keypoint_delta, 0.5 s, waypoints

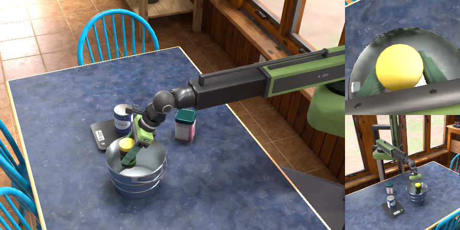R -138 1133 1151, -52 85 -10, -19 0 98, 54. Camera 2036, 2 64 77, 100 -3 0

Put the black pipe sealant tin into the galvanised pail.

R500557500498501510502501490
